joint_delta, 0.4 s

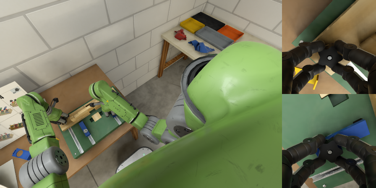R joints -18 -2 21 93 123 145 166, 441 -77 81, 0 0 -100, 90 -43 0, 11, tips 19 -12 147, 18 15 146, -18 15 146, -18 -13 146. L joints -1 5 61 25 145 109 -167, 570 191 81, 0 0 -100, -68 -73 0, 11, tips 20 14 145, 18 -14 146, -18 -12 145, -18 11 145. Torso joints 848. Base. Camera 86 -40 818, 40 -31 -86, -61 -79 0

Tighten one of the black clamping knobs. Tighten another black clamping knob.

R500500499501502498500509t500494500i500506500m500506500r500494500 L500500501500500501500529t498516502i500486501m500485502r500520502
